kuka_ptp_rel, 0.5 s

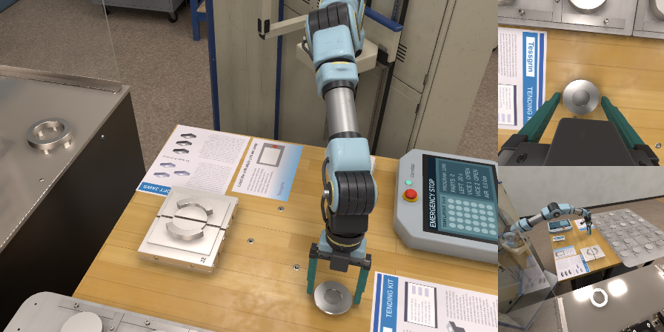R joints 45 65 20 53 -22 57 19, 756 -584 27, 10 -9 -99, -71 -70 0, 80. Torso joints 723. Camera 1144 -999 847, -64 37 -67, 51 86 -1

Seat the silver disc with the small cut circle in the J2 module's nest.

PTP_REL {A1 -0.03, A2 0.69, A3 -0.24, A4 0.24, A5 -0.07, A6 -0.95, A7 0.07}
